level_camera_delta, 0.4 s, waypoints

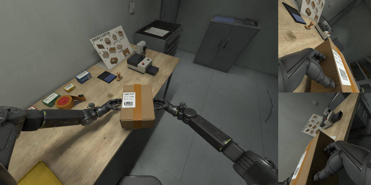R 94 554 389, -100 1 -1, -1 31 95, 74, tips 10 -3 104, 17 83 105, 1 84 104, -10 84 102, -23 82 89. L -114 553 387, 100 0 1, 1 -31 -95, 73, tips 9 1 105, 17 -82 105, 2 -86 104, -11 -83 102, -23 -82 89. Base. Head 0 49. Camera 1547, 0 75 66, 100 0 0

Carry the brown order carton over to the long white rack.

R489497498501498501499t503500500i501499501m502498501r500500500l499501499 L509497498501501499501t503502500i500499500m502503501r500500500l500500500 B506493486
